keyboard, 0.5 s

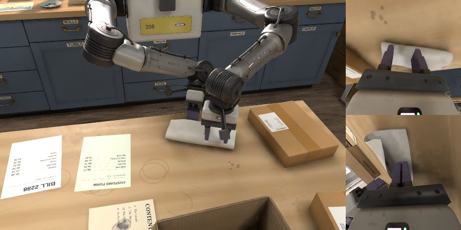R 71 626 727, -15 74 -66, 17 67 72, 2. L 137 581 623, 0 100 0, -98 0 22, 44. Base. Camera 1503, 1 63 78, 100 -1 0

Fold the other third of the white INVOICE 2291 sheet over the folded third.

R> z5 L> w1
